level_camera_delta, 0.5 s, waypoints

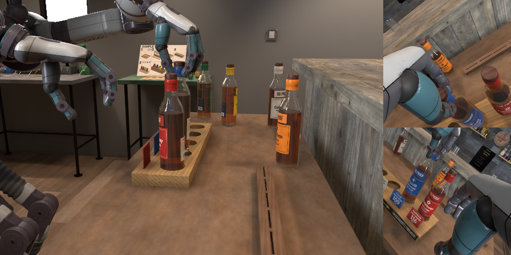R -219 138 729, 33 94 8, 91 -34 23, 60, tips 21 18 153, 30 98 155, 6 98 155. L -34 80 898, 0 100 0, -99 0 16, 17, tips 21 -40 153, 29 -77 155, 6 -77 154. Camera 335, 0 25 97, 100 0 0

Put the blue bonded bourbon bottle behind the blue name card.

R499499500500500500501t500500500i500500500 L500501500501500499486t504467487i500522492m500510496
